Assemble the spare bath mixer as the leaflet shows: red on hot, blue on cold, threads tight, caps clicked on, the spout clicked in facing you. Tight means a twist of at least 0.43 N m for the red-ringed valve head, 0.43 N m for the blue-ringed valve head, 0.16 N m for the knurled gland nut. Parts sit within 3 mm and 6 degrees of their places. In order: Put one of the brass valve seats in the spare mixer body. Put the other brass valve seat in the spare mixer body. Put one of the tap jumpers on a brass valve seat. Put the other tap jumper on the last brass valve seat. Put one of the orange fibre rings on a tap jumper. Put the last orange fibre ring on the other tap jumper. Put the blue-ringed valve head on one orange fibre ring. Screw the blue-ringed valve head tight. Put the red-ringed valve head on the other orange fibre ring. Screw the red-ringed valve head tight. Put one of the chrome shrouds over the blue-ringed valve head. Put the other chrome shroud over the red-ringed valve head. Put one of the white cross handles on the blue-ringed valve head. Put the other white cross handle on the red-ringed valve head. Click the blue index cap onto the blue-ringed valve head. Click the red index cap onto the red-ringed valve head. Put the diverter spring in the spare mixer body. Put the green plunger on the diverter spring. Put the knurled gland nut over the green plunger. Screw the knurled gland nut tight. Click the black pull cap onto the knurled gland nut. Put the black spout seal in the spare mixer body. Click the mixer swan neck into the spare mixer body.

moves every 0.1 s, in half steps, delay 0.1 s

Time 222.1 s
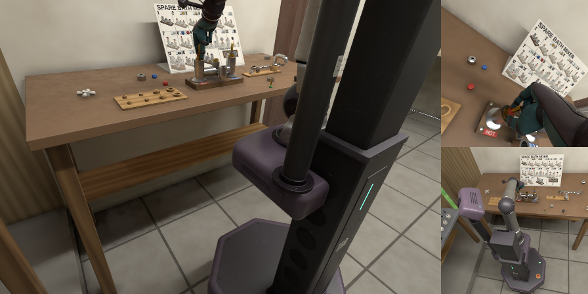C532 R483547488501600500458500591008t515530624i516562626m507545570r490541562l478541556e555468402

R502496500t492499499i507501499
Rt488503500i512497500
Rt487506500i512494500
Rt493508500i507493500
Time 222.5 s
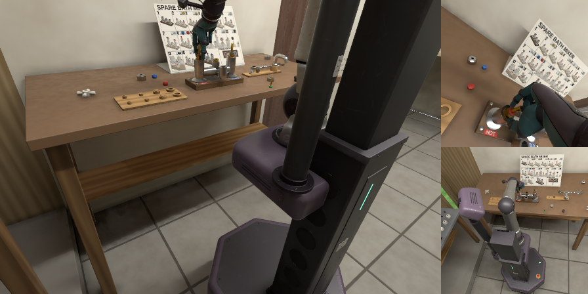C532 R483547488501600500458500591011t509528623i522563625m507545570r490541562l478541556e555468402

Rt501510499i499491498
Rt508512499i494488497
Rt510512498i493487496
Rt510506499i495490497
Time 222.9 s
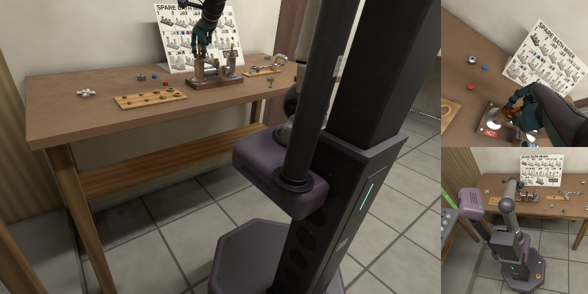C532 R483547488500600500458500591000t504538623i528557625m507545570r490541562l478541556e555468402

Rt510506499i495490496
Rt511506498
Rt510508497i494489495
Rt510509497i494489495
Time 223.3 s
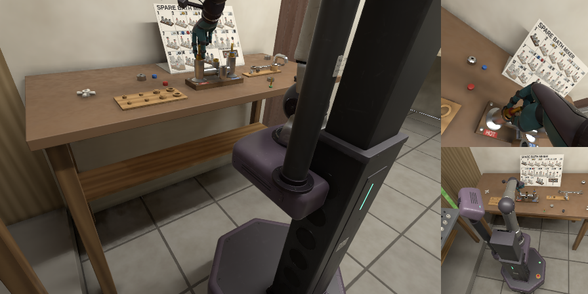C532 R483547488500600500458500591001t507536624i525558626m507545570r490541562l478541556e555468402

Rt510510496i494488495
Rt510511496
Ri498487495
Rt507514496
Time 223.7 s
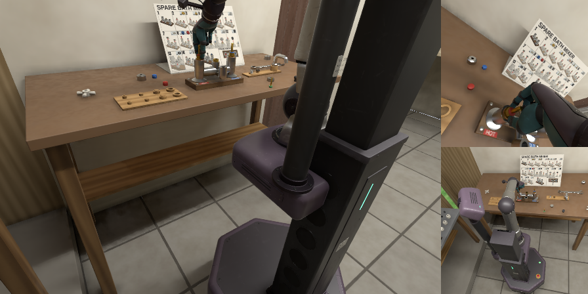C532 R483547488501600500458500591005t513532624i517560626m507545570r490541562l478541556e555468402

Rt503499500i499502500
Rt502496500i500505500
Rt500496500
Rt495498499i505502499
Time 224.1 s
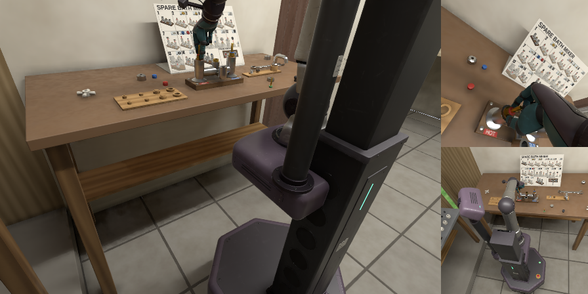C532 R483547488501600500458500591008t516530624i516562626m507545570r490541562l478541556e555468402

Rt489502500i510498500
Rt486505500i512495500
Rt490507500i509493500
Rt498509499i502492499
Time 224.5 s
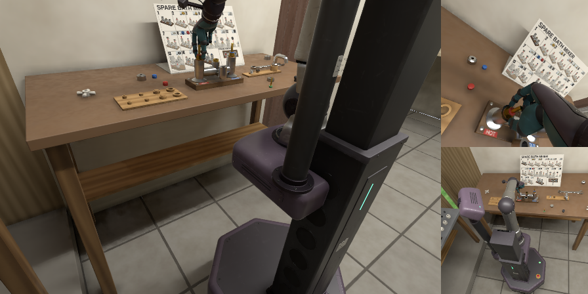C532 R483547488501600500458500591009t506530624i525562625m507545570r490541562l478541556e555468402

Rt506511498i496489497
Rt510512498i493487496
Rt510506499i494490497
Rt510506499
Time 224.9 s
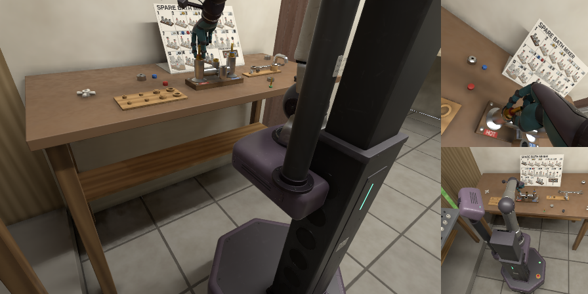C532 R483547488500600500458500591000t505538623i527557625m507545570r490541562l478541556e555468402

Ri495490496
Rt510508498
Rt510509497i494489495
Rt511510496
